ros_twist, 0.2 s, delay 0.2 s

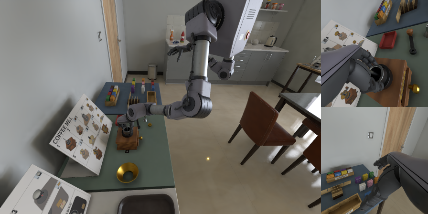R 441 -204 409, 29 49 -82, 96 -12 27, 96, tips 15 -12 123, 26 105 124, 5 106 125, -16 106 122, -40 102 103. L 284 442 120, -1 4 -100, -100 0 1, 47, tips 15 -15 125, 23 -76 126, 5 -77 126, -12 -42 56, -28 -40 51. Base. Camera -267 833 759, 50 -65 -57, -76 -65 6

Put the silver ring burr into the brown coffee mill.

right_twist: {linear: {x: 0.000, y: 0.000, z: 0.000}, angular: {x: 0.00, y: 0.00, z: 0.00}}
right_gripper: {position: 0.096}
right_thumb: {thumb_x: 0.000, thumb_y: 0.000, thumb_z: 0.000}
right_index: {index_x: 0.000, index_y: 0.000, index_z: 0.000}
right_middle: {middle_x: 0.000, middle_y: 0.000, middle_z: 0.000}
right_ring: {ring_x: 0.000, ring_y: 0.000, ring_z: 0.000}
right_little: {little_x: 0.000, little_y: 0.000, little_z: 0.000}
left_twist: {linear: {x: -0.002, y: -0.002, z: -0.005}, angular: {x: 0.00, y: 0.00, z: 0.00}}
left_gripper: {position: 0.032}
left_thumb: {thumb_x: 0.000, thumb_y: 0.000, thumb_z: 0.000}
left_index: {index_x: 0.000, index_y: 0.000, index_z: 0.000}
left_middle: {middle_x: 0.000, middle_y: 0.000, middle_z: 0.000}
left_ring: {ring_x: 0.000, ring_y: 0.000, ring_z: 0.000}
left_little: {little_x: 0.000, little_y: 0.000, little_z: 0.000}
cmd_vel: {linear: {x: 0.000, y: 0.000}, angular: {z: 0.00}}
